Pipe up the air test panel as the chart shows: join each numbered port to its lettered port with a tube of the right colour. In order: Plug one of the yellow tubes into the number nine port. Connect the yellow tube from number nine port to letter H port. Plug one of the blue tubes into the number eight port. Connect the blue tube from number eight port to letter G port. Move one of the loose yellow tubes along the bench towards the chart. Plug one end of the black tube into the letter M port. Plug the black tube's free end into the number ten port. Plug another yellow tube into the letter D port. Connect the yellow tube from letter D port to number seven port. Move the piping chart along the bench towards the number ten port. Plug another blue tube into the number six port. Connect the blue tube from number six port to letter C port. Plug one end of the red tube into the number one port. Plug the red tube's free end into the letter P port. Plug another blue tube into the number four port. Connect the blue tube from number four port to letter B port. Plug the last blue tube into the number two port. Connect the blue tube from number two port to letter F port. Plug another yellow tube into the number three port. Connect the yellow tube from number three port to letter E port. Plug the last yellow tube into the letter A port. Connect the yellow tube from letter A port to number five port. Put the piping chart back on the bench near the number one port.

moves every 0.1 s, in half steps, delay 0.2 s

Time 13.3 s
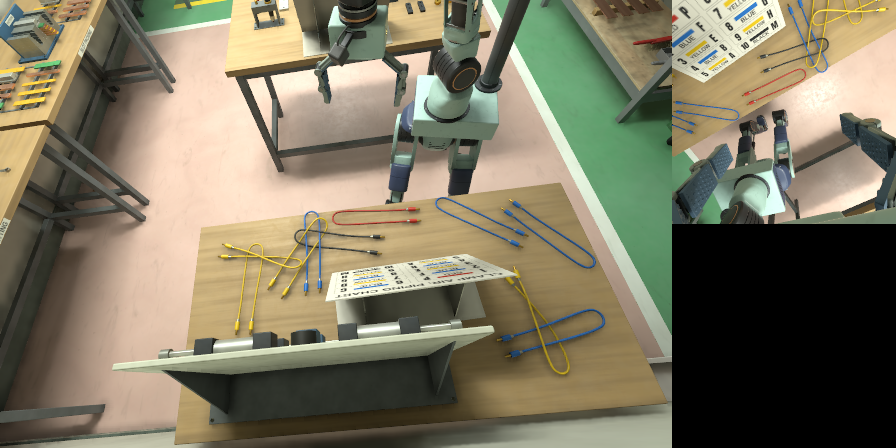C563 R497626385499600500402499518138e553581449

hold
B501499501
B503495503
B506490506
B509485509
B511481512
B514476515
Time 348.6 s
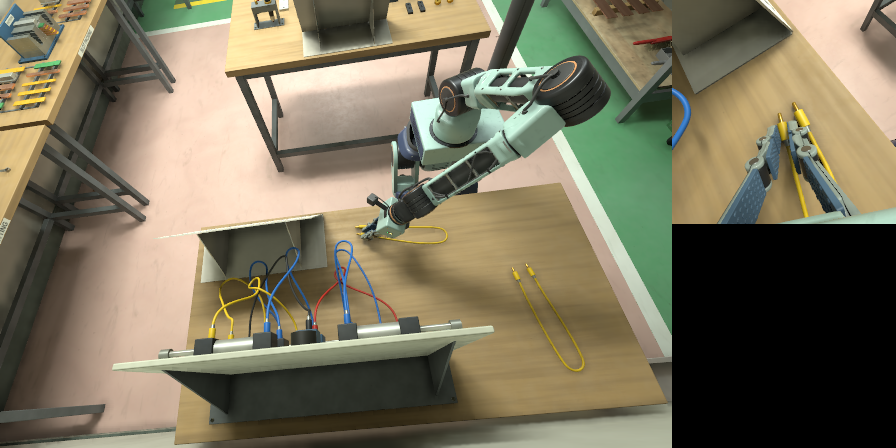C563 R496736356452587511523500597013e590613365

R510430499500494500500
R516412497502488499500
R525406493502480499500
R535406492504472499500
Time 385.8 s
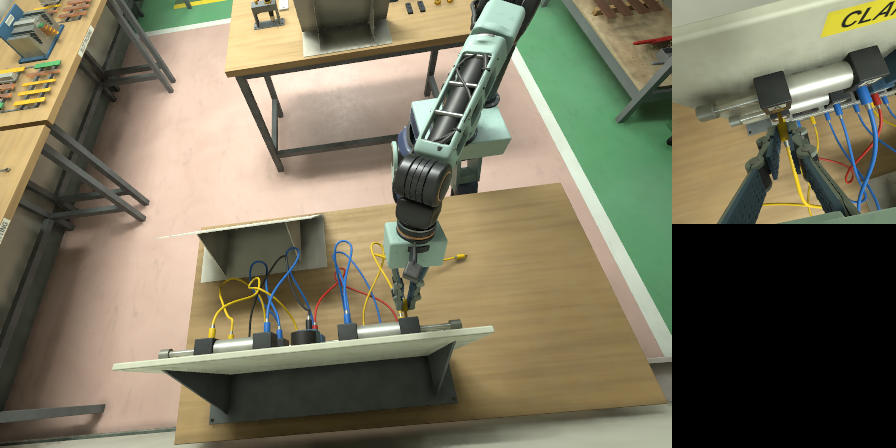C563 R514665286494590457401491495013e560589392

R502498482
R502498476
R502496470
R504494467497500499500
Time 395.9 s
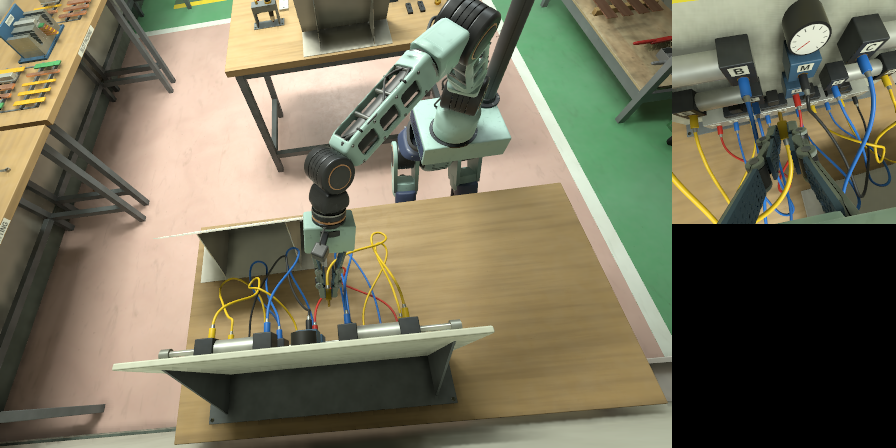C563 R474670295488587452402482492013e543595389

hold
hold
hold
hold
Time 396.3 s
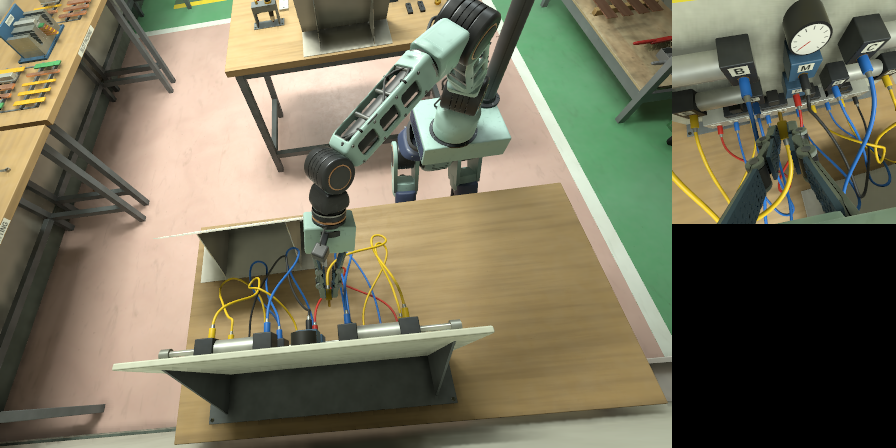C563 R474670295488587452402482491013e543595389

hold
hold
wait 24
R500530500499498490500
R497562499500498481500e467526478
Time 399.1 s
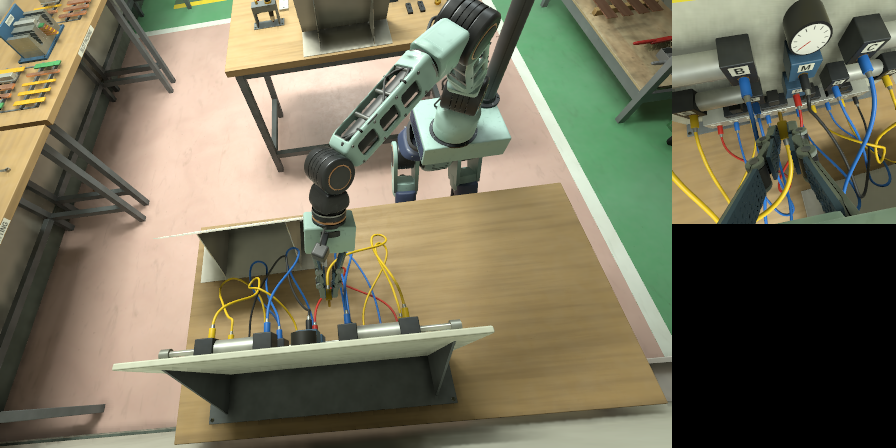C563 R474670295489587452402482491013e543595389

R492588496498498475500e454538471
R494598494498496475500
R491602492497496478500
R487602487495498480500
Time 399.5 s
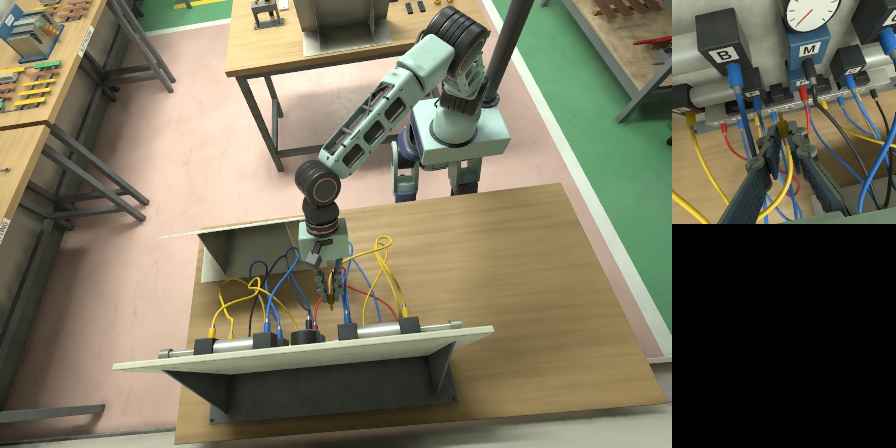C563 R473681294499588452401494490013e537600385

R486600484494500489500
R483594481493502498500
R485580480494504506500
R487570479495504510500
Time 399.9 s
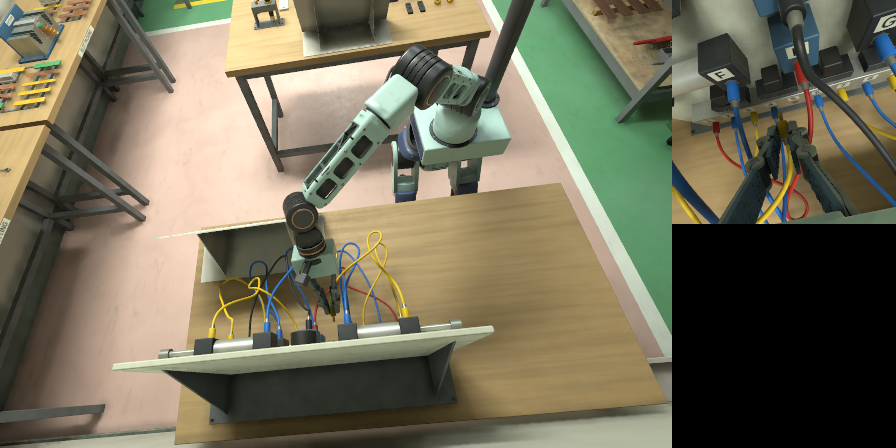C563 R471704292513585450401508488013e524612379

R492556477499504511500
R495544479503502508500
R497522486
hold
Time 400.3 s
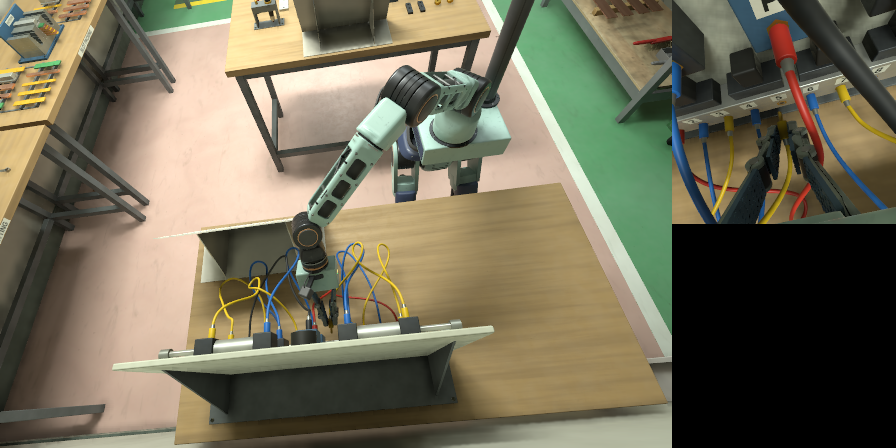C563 R468719287507584447400502491013e521619376

hold
R500500500
hold
hold
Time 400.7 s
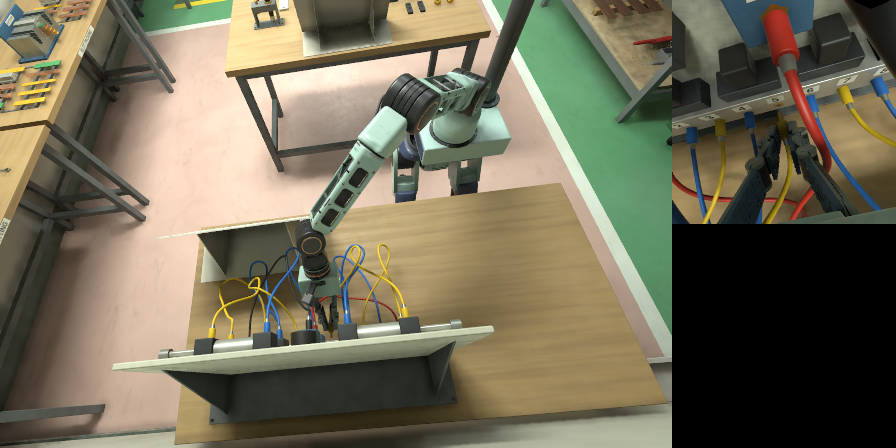C563 R468722285505585447400501491013e521621374

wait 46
R500502494
R500504487
R499504485
R500502487
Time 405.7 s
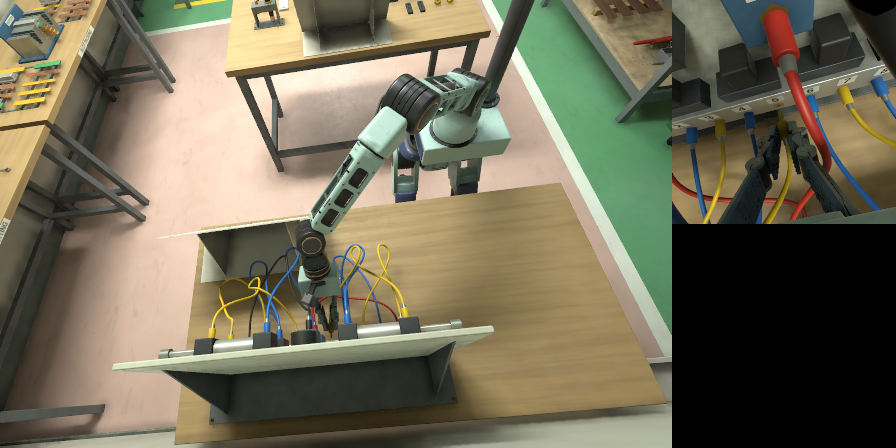C563 R468722285506585447400501491013e521621374

R500500487
R502500487
R502500482
R502498474
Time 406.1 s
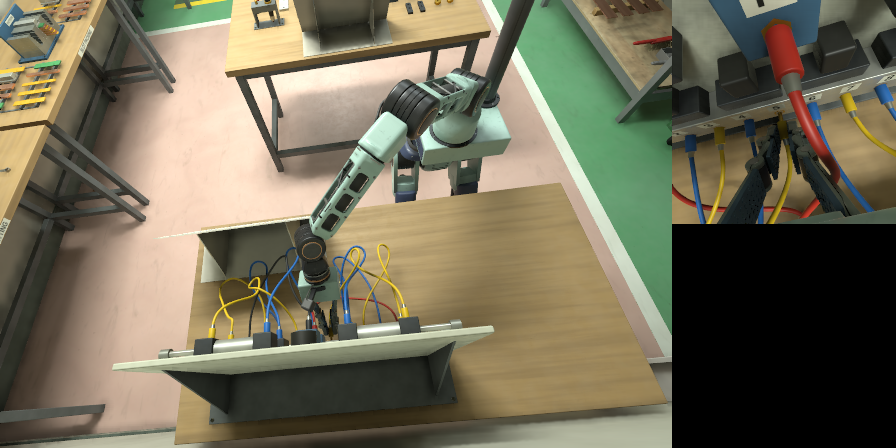C563 R468722282506585448400501491013e521623372

R504496467498500501500
R503496465
R504496467
hold
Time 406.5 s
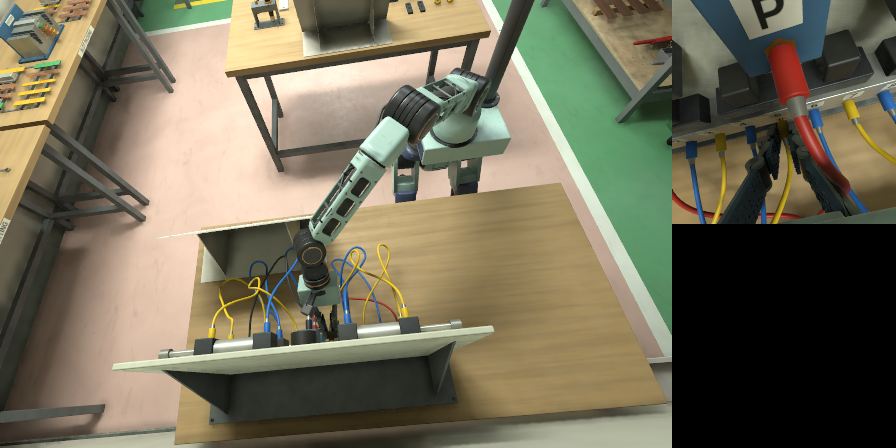C563 R468722280506586449400501491013e521625370

R500498487
R499500498
R499502503
hold
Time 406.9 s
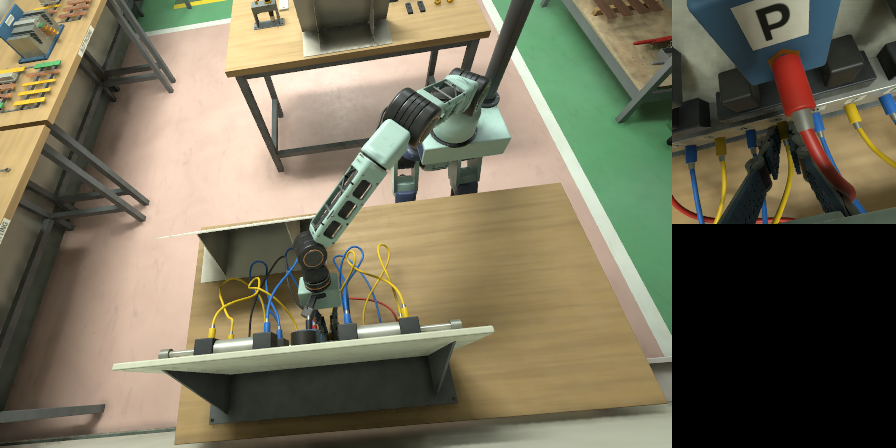C563 R468722278505586449400501491013e521626370

R501502502
hold
hold
R499502503500500500513
hold
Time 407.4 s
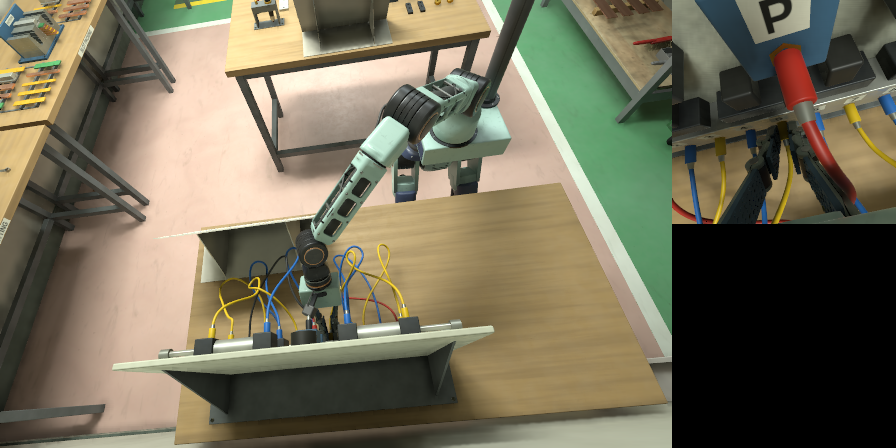C563 R468722279505585447400500491013e521624371

hold
hold
hold
hold
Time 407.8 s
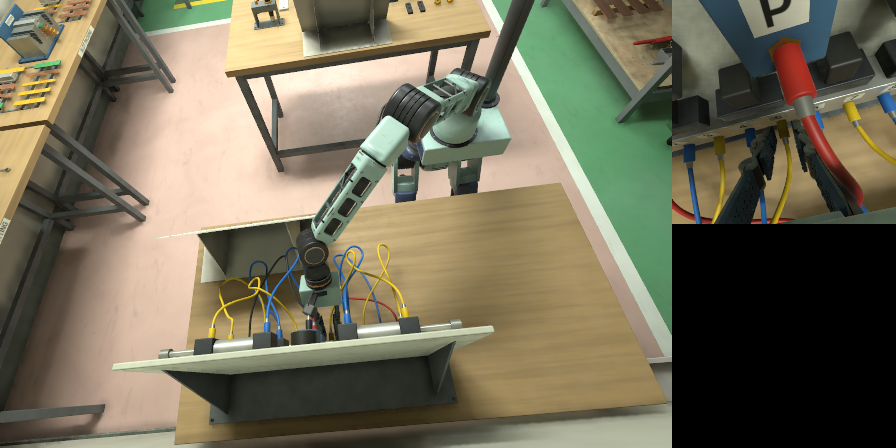C563 R468722279504585447400500492026e521624371

R500490506501498497500
R502472518
R505452534502498495500
R515438550505496490500e515458525
R519430557507494489500
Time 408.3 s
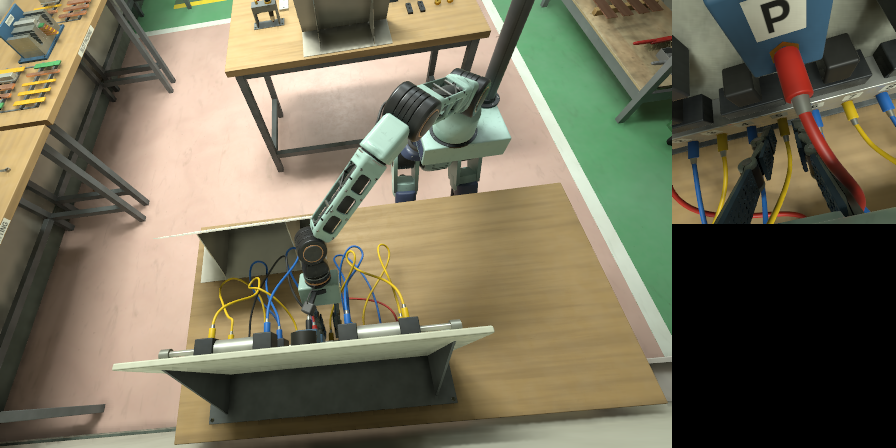C563 R468720281505585447400500491026e521622372

R521416554508494493500
R514404548510492499500
R507396538510488503500
R502394529511482507500
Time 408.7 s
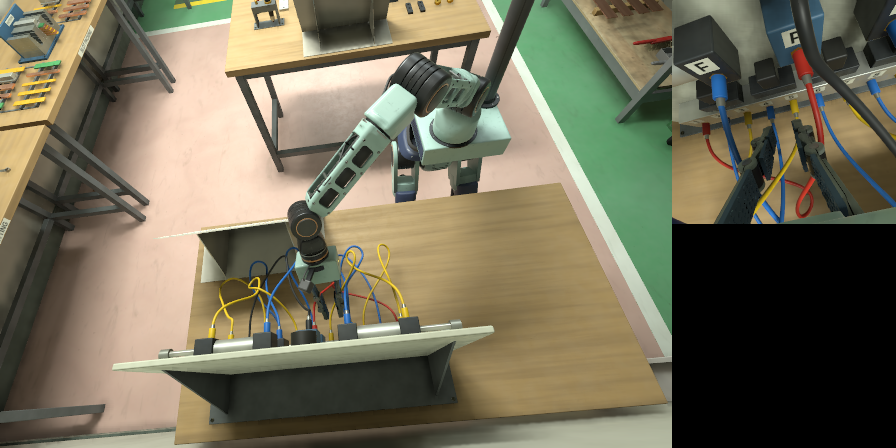C563 R472705292511586451401506488026e526611379

R498392526513478508500
R498396524516478509500
R498404524516478509500
R500430517511482507500
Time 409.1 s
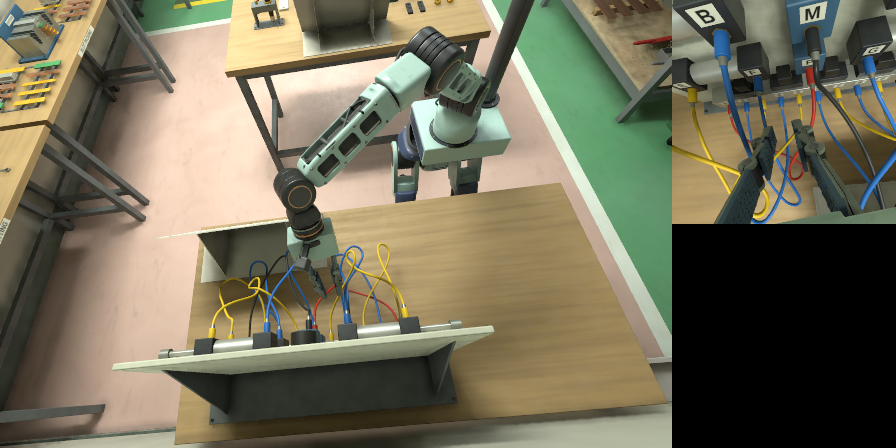C563 R472682299512590459403503477026e530605384

R498466507
hold
hold
hold
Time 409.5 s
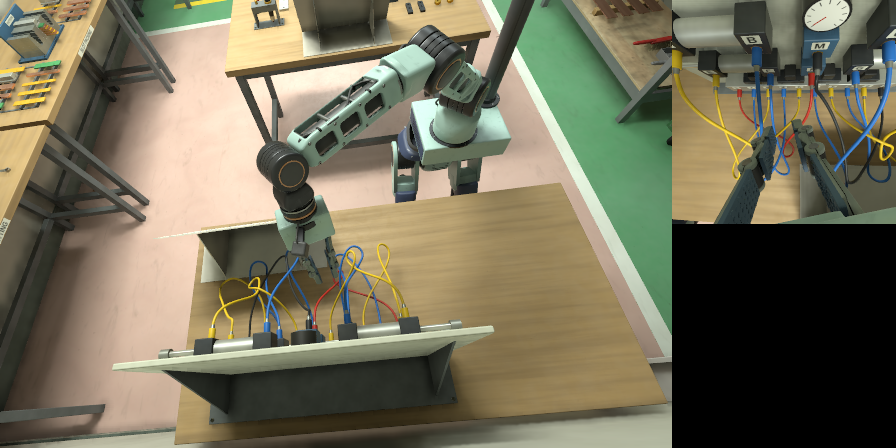C563 R472667303511594468406500466026e530605384

hold
R504514482490508501500
R506530462478518503500
R509536452473522507500
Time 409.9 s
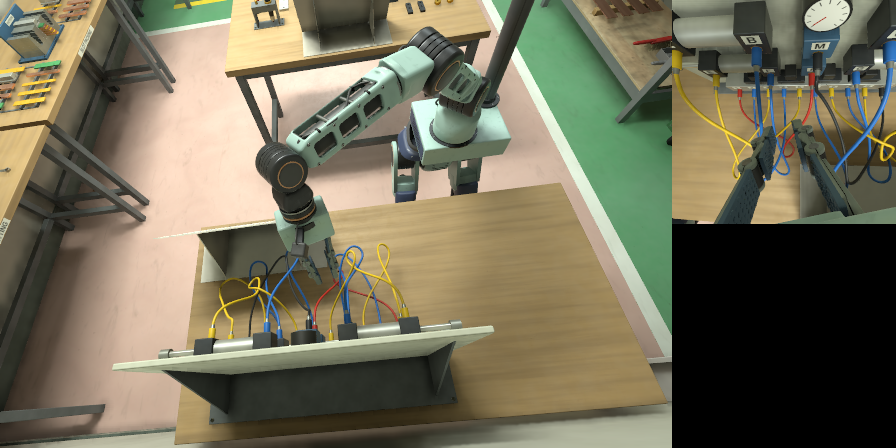C563 R472667303511594467406500467026e530605383

R507536451472522510500
R502538444472520512500
R494540441475518515500
R482536447484512514500
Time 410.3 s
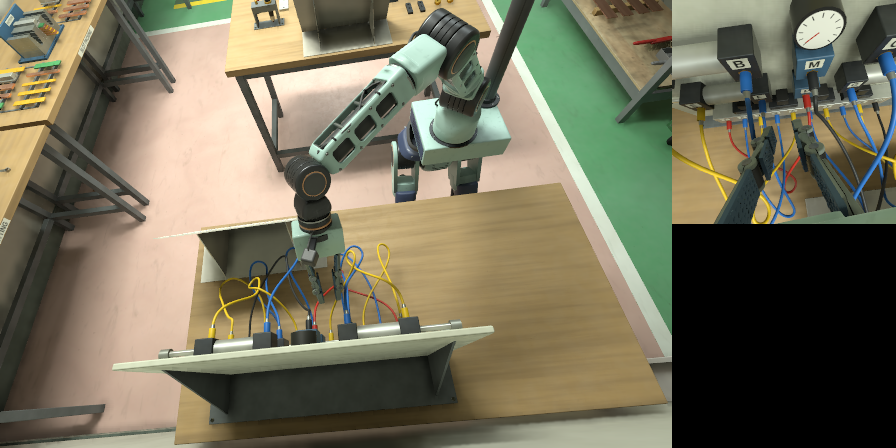C563 R473675292501585448402490482026e535599387

R468526456493506511500
R460518469498502507500
R464512481
R476504491
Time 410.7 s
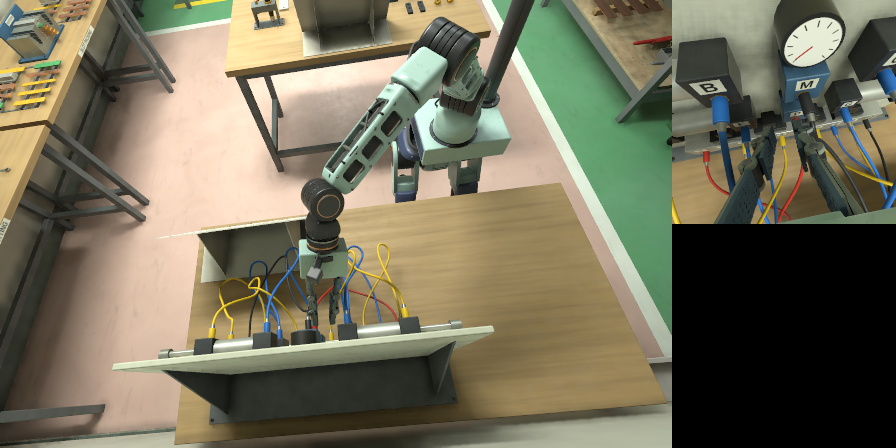C563 R469682282490580441402481491025e536601384

hold
hold
hold
hold
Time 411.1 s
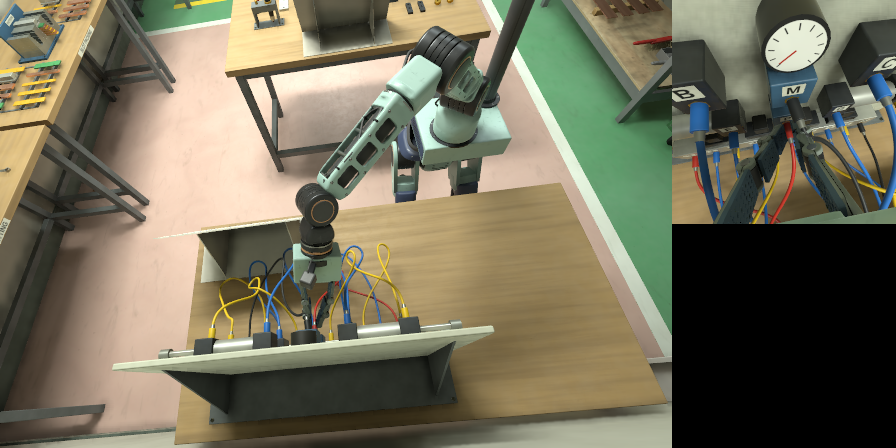C563 R466682281489579440403479491022e533604382

hold
R504506499494498515500e518484509
R512510504488496527500
R516510505488496532500
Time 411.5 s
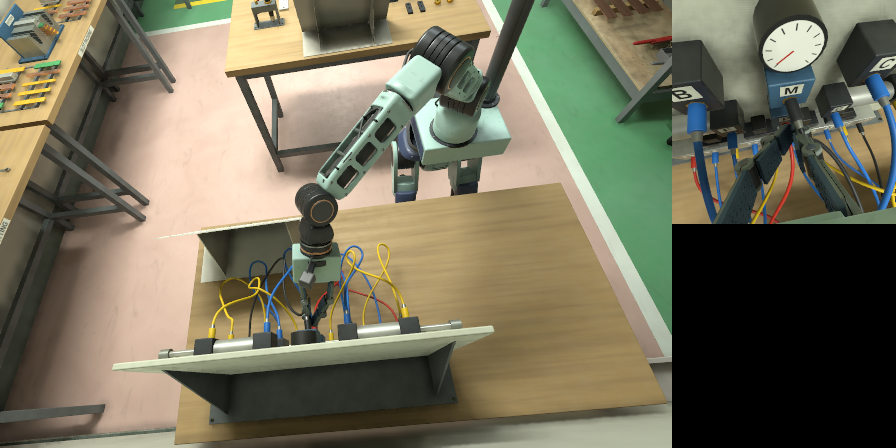C563 R465683281487579439403478492021e533604382

R512510504488496534500
R509510501491496530500
R506510500493496523500
R504512499493496522500
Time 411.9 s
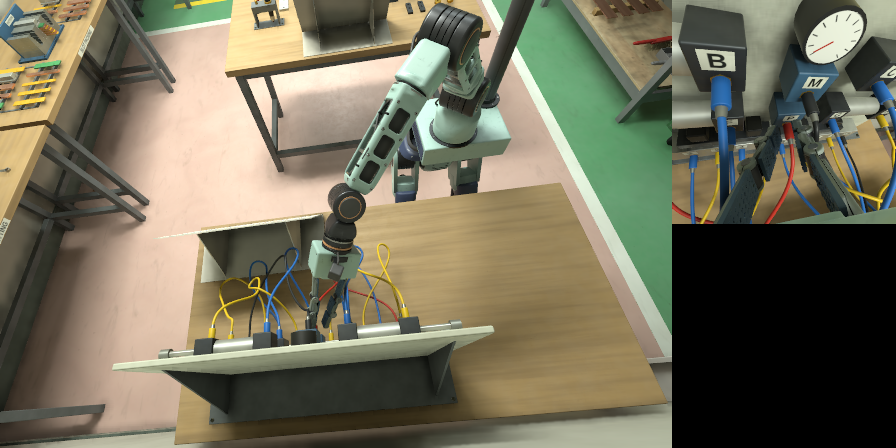C563 R468685281471567432411454492025e537598389

R501512497494496521500
R499506496494496521500
R501500489492494520500
R499496492492496513500
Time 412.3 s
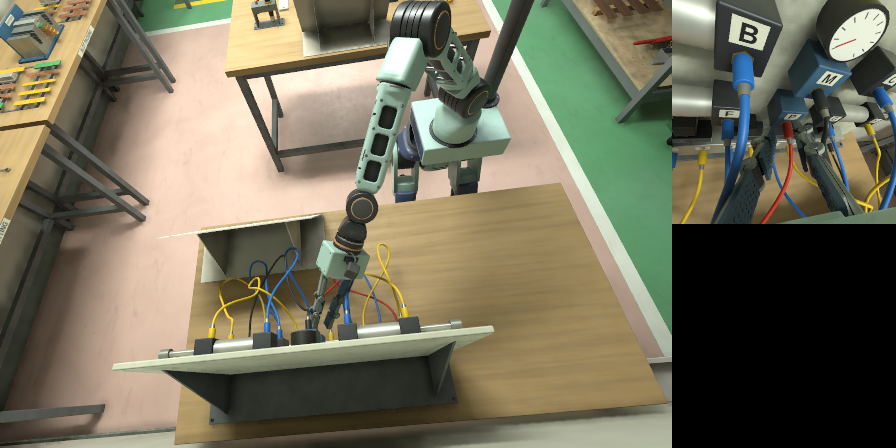C563 R468687281462559429421440492026e526598398

R501496496496498506500
hold
hold
hold
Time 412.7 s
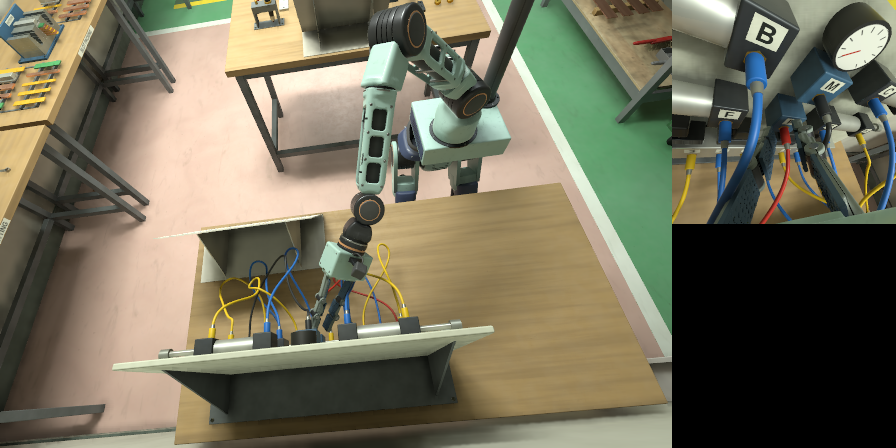C563 R468687280459553426426433493026e516603404

hold
hold
hold
R501502497
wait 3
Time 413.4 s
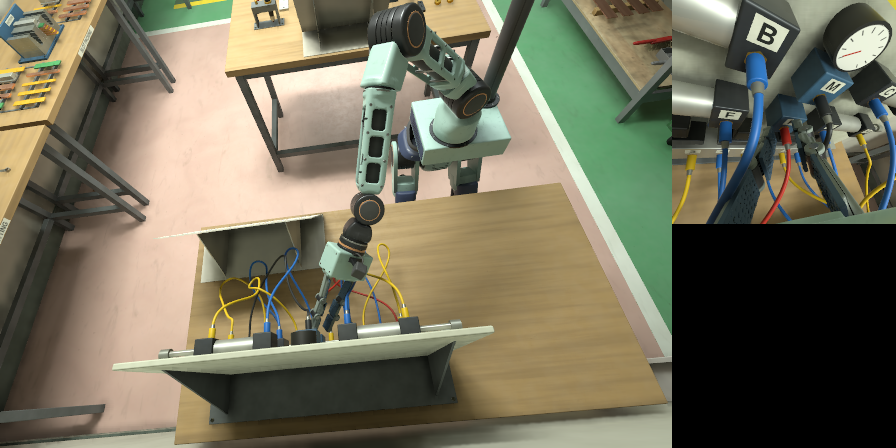C563 R468687280459553425426433493026e516603404

R494508500e486508503
R487516498
R483520500500502500500
R489516499
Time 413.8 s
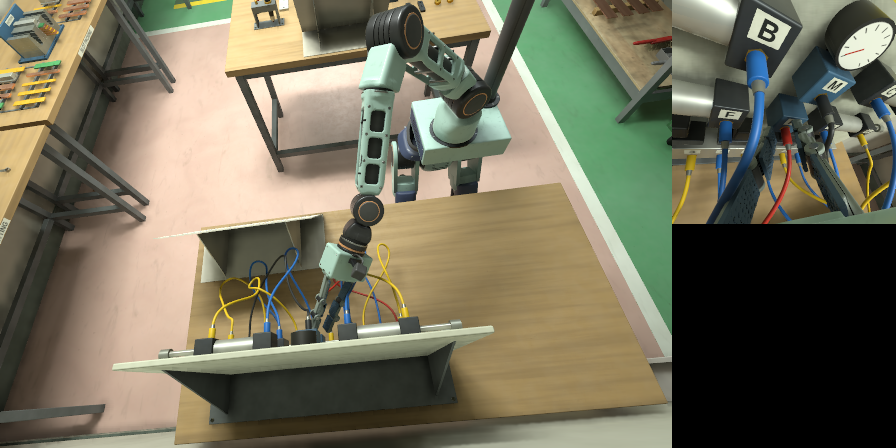C563 R468688280459553425426433493026e514604404

R496508499
hold
hold
R500500500
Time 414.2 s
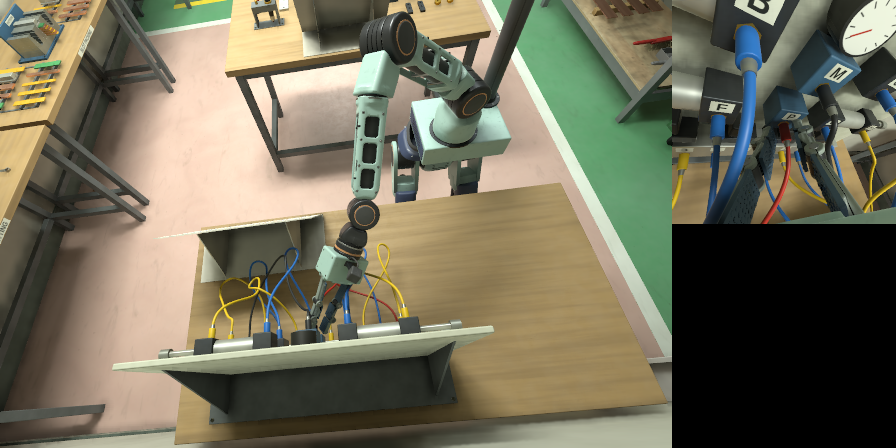C563 R465691279459553426426433494026e512606403

R500500500500500500474
R498502501
R496504499
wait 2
R499502496
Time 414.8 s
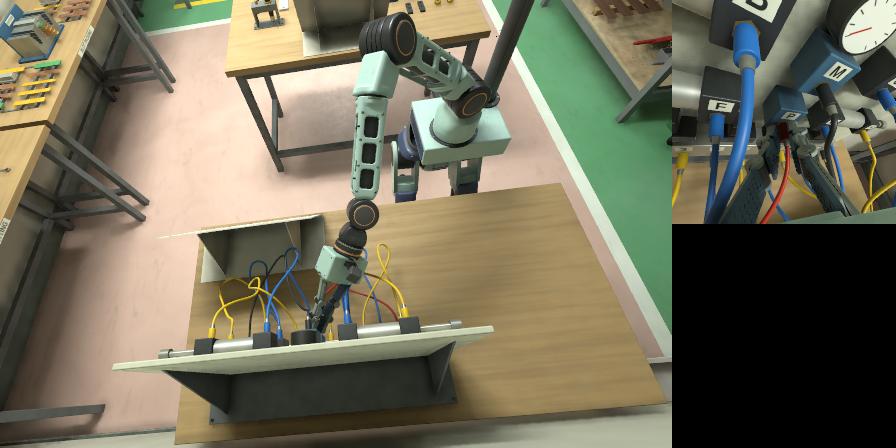C563 R465691279459553426426433494014e511607403

R500500494
R503500484
R504498475
R504498475
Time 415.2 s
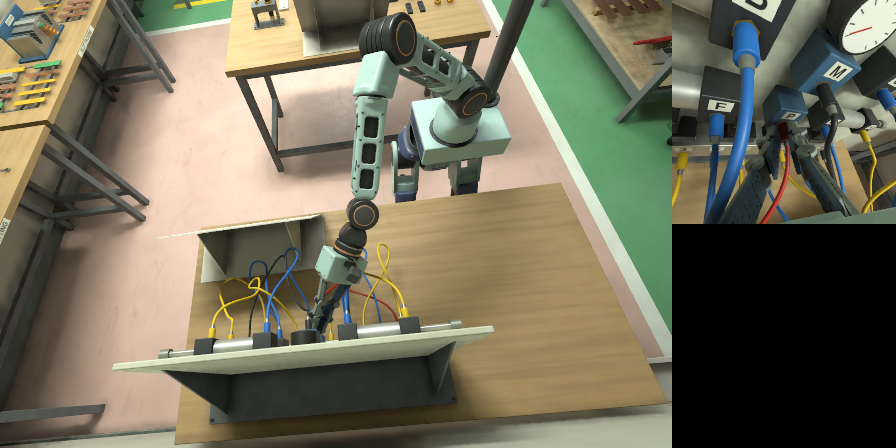C563 R465691279459553426426433494013e511607403

R504498480
R502500489
R501500497
R500502500
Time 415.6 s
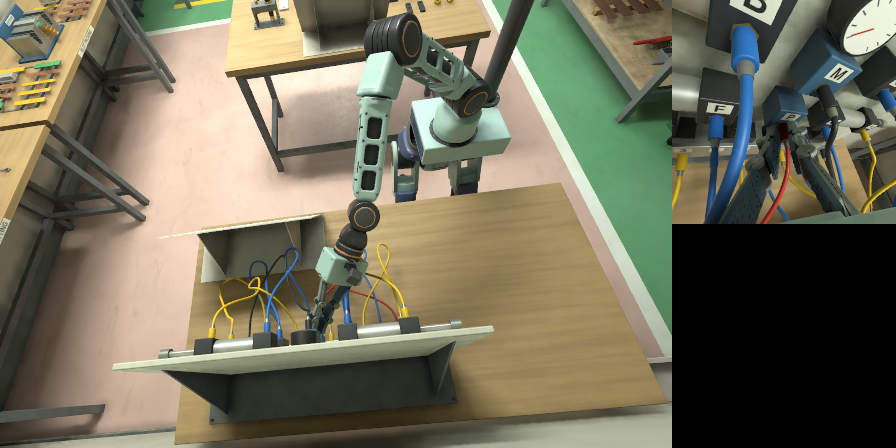C563 R465691279458554427426433494013e514606401

R498502501
hold
hold
R498502501500500500523
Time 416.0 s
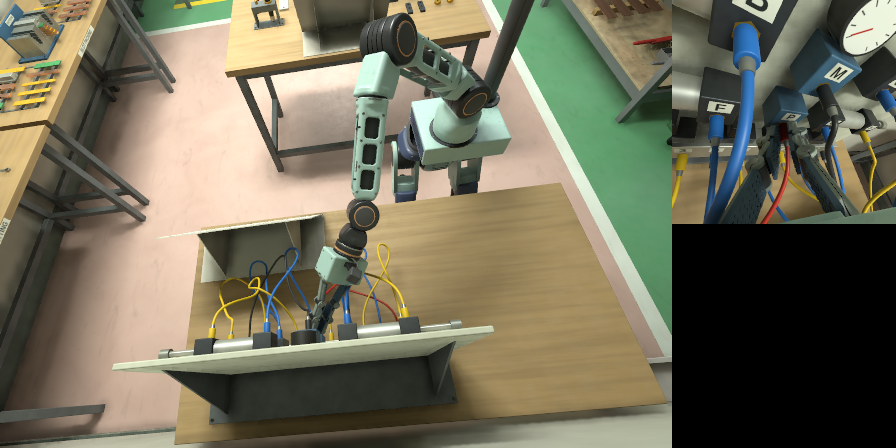C563 R465691279459553426426433494013e511607403

hold
hold
hold
hold
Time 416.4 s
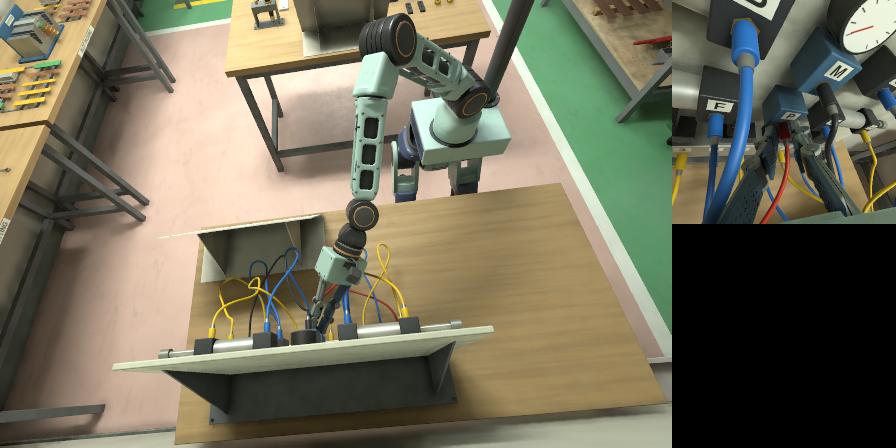C563 R465691279459553426426433494025e511607403

hold
R507492508500498500500
R516480522500494500500
R523464543504488501500
R525452559510482499500
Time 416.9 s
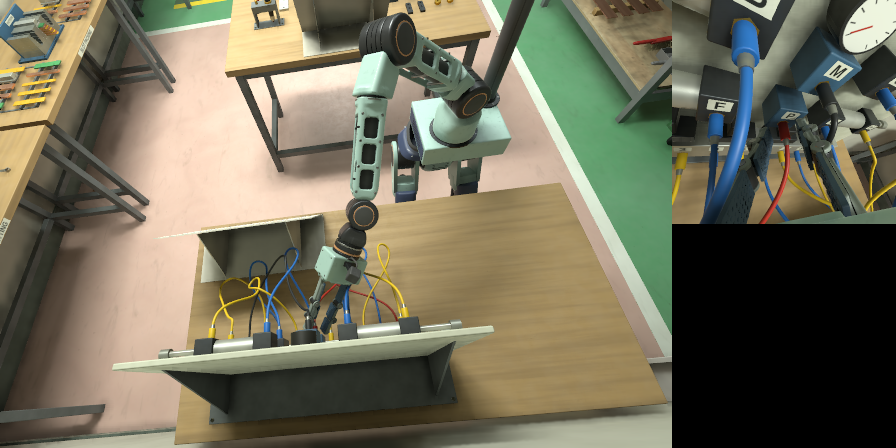C563 R465691280459553425426433493036e511606404

R522446571516478499500
R519446580522476497500
R515448580528476497500
R511450576532476500500
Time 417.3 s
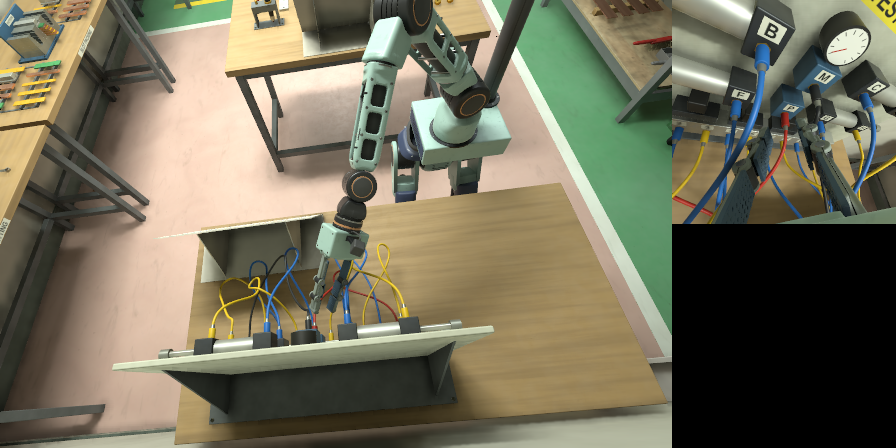C563 R470681292468558425428434480036e521595414

R508458567534480501500
R504468560535484503500
R500474551536484507500
R498482543537486510500
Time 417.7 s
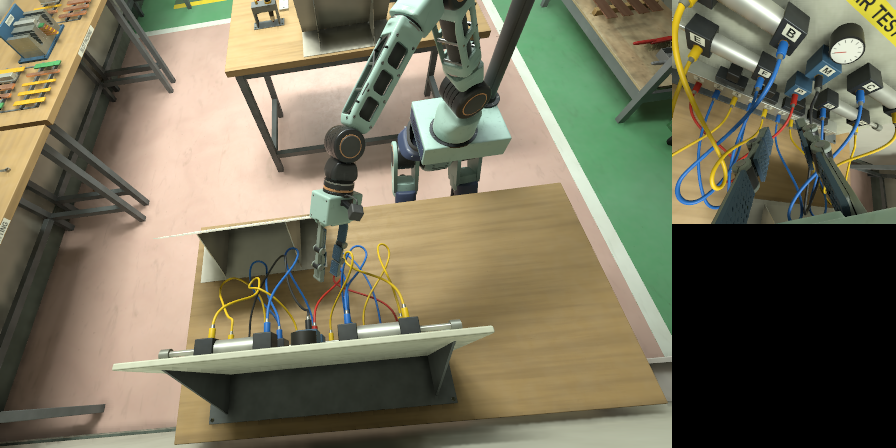C563 R473671308480573435433442455036e538586416

R495486535538488512500
R495490527536490513500
R491492522535490516500
R486494520535490516500
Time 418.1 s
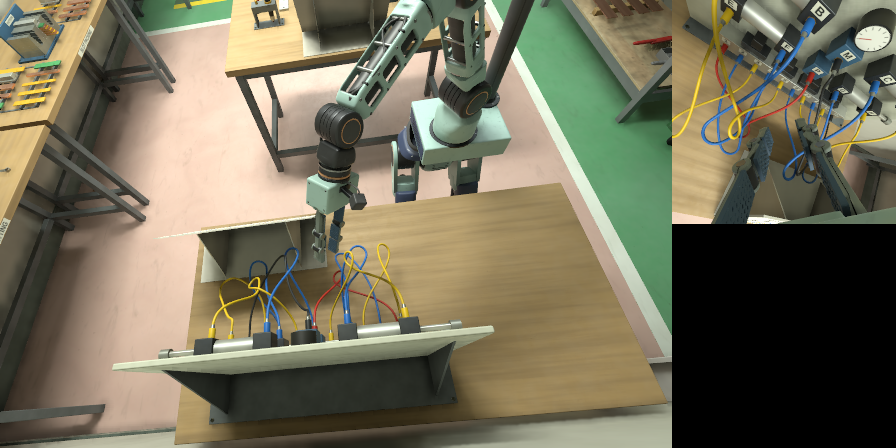C563 R473667318480587454442452434036e543585414

R481492517535488516500
R474494515532486514500
R468492513532484514500
R463492510532484514500
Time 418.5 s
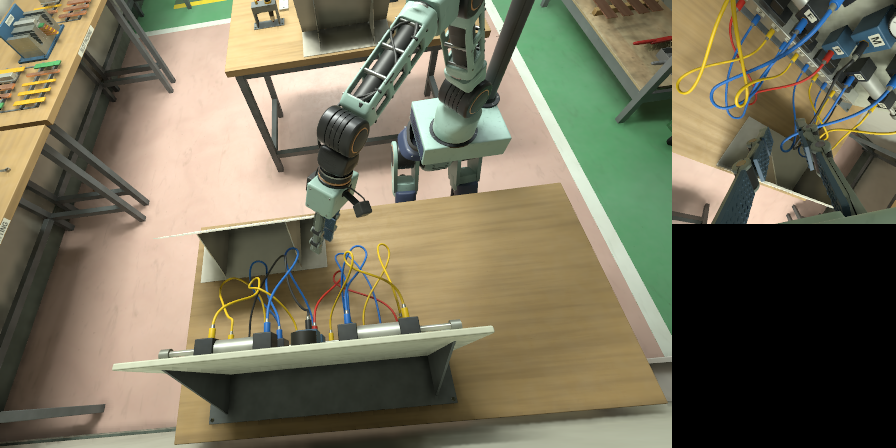C563 R470665322473593476453465419036e542587408

R458492508532484514500
R455494505532484512500
R453492504532482512500
R449492505530480515500
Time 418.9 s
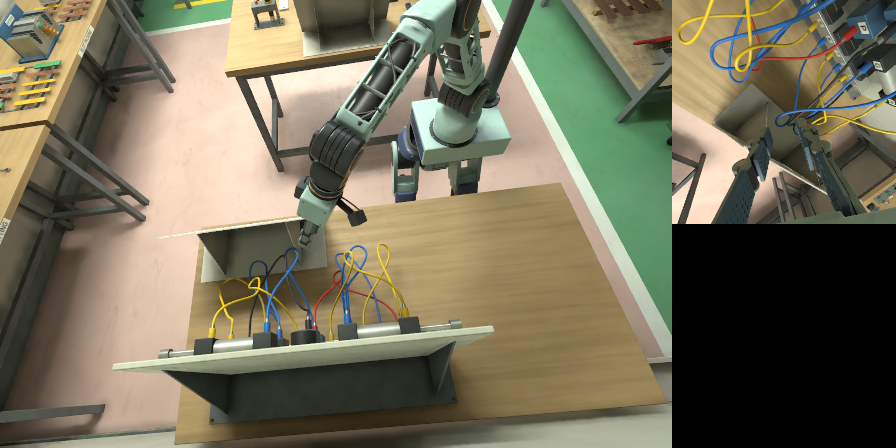C563 R462663325465594495466482408036e537592400

R449494507529480516500
R451494506529480516500
R453498505529480516500
R458500506527480518500
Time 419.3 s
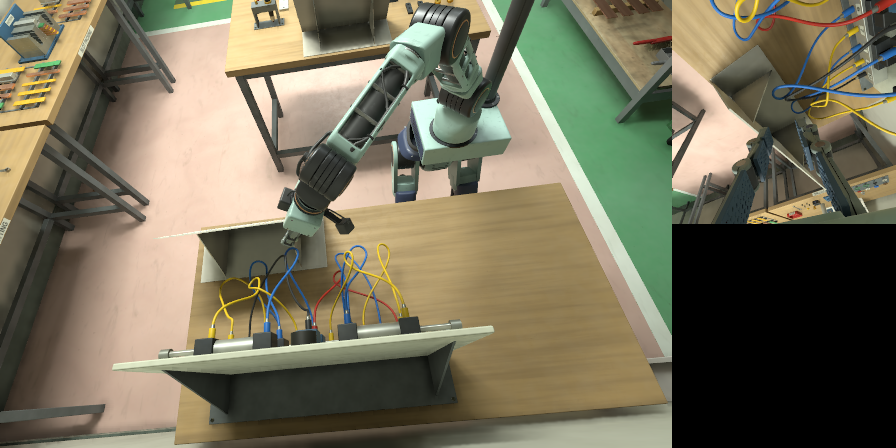C563 R451661326455589511481502402036e532598391

R461502509526478521500
R464506512524478521500
R468510517524478521500
R473516520522478522500
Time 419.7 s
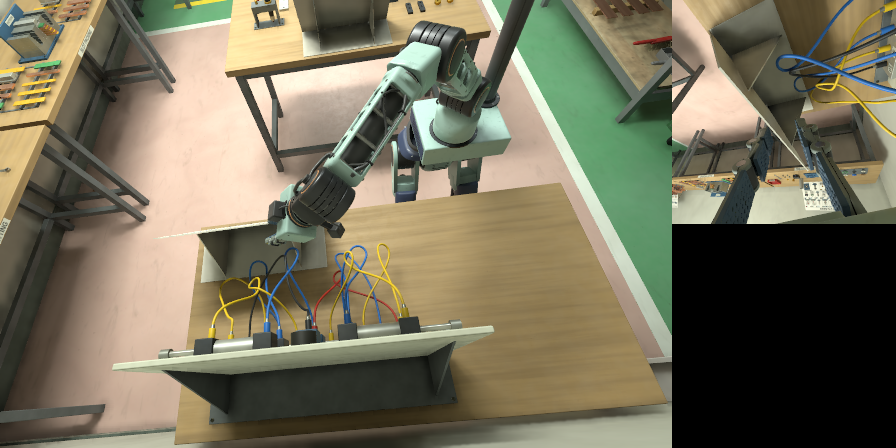C563 R442661328442579520494521402036e531602386

R470524525521478524500
R462534530521480524500
R451542530518484517500
R437550526513492508500
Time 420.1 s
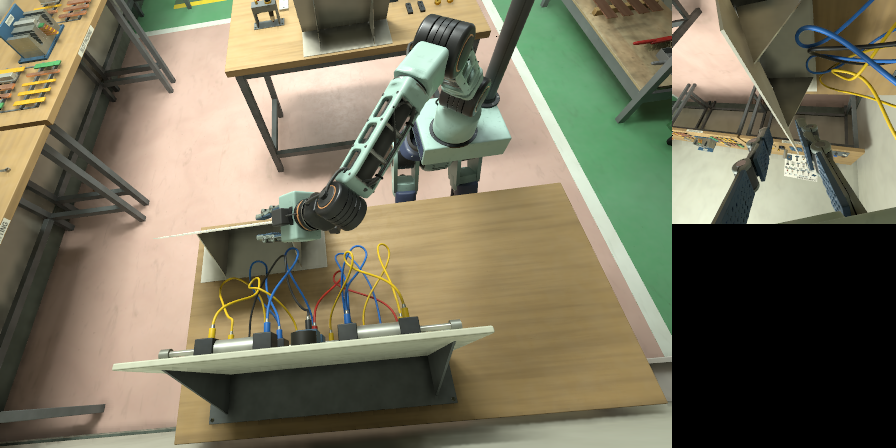C563 R435665332426564522505538408036e535600386

R433548525510498503500
R439542521
R452530514502502499500
R464524512
